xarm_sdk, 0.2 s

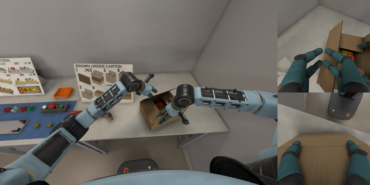R 356 -215 972, 7 1 -100, -26 96 0, 112, tips 19 -66 131, 19 66 131, -19 67 131, -19 -66 131. L 499 -129 1046, 35 -58 -74, -86 -52 0, 4, tips 18 10 131, 19 -10 131, -19 -10 131, -19 6 130. Base. Head -6 50. Camera 130 -9 1485, 64 -7 -77, -10 -99 0
right.set_servo_cartesian([356.4, -215.0, 972.1, -179.8, 3.9, -164.8])
right.set_gripper_position(850)
right.move_thumb(18.5, -66.0, 131.4)
right.move_index(18.6, 66.1, 131.2)
right.move_middle(-18.6, 67.2, 130.9)
right.move_ring(-18.6, -66.0, 131.0)
left.set_servo_cartesian([499.4, -129.3, 1045.6, -180.0, -42.4, -59.0])
left.set_gripper_position(29)
left.move_thumb(18.4, 10.0, 131.4)
left.move_index(18.6, -10.0, 131.1)
left.move_middle(-18.6, -10.4, 131.4)
left.move_ring(-18.6, 6.0, 129.8)
base.move(0.0, 0.0, 0.0)
head.move(-6.0, 50.0)

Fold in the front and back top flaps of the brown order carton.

right.set_servo_cartesian([357.3, -215.4, 971.3, -179.8, 3.8, -164.8])
right.move_index(18.6, 66.0, 131.3)
right.move_middle(-18.6, 65.4, 131.6)
right.move_ring(-18.6, -65.8, 131.1)
left.set_servo_cartesian([476.0, -136.5, 1022.9, -180.0, -42.3, -66.0])
left.set_gripper_position(30)
left.move_thumb(18.4, 10.2, 131.4)
left.move_index(18.6, -10.4, 131.7)
left.move_middle(-18.6, -10.4, 131.5)
left.move_ring(-18.6, 14.0, 131.8)
